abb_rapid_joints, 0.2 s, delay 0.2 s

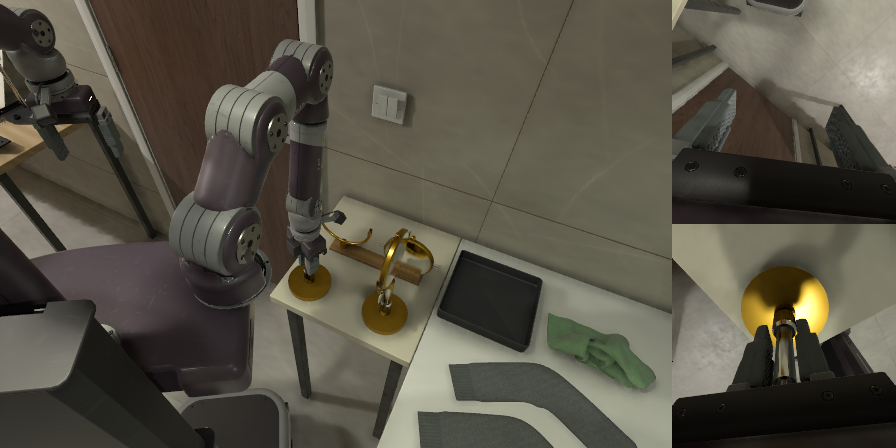R joints 30 45 32 117 0 -13 -152, 273 -313 82, 0 0 -100, -84 -54 0, 26. L joints -19 -6 19 112 0 55 19, 338 92 419, 0 0 -100, 0 100 0, 94. Torso joints 839. Base. Camera -332 -322 891, 67 -7 -74, -10 -100 0
T_ROB_R: MoveAbsJ [30.3,45.0,31.6,116.6,-0.4,-12.9,-152.5], vmax, fine, tool0;
T_ROB_R: g_MoveTo 26.5;
T_ROB_L: MoveAbsJ [-19.1,-6.3,18.6,112.2,0.1,55.4,19.1], vmax, fine, tool0;
T_ROB_L: g_MoveTo 94.0;
Set_torso [838.7];
Set_base [0.0,0.0,0.0];

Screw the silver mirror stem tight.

T_ROB_R: MoveAbsJ [30.2,45.0,31.4,116.5,-0.1,-12.4,-152.7], vmax, fine, tool0;
T_ROB_R: g_MoveTo 0.5;
